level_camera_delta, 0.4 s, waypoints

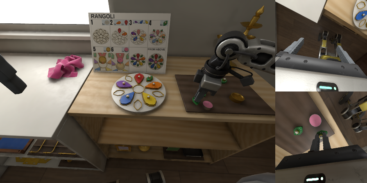R 244 331 287, 0 100 0, -44 0 -90, 12. L -258 120 120, 0 100 0, 98 0 17, 110. Base. Head -10 46. Camera 384, 0 72 69, 100 0 0

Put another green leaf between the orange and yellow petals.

R499491500500499499488 L500500501 B500500500 E501500
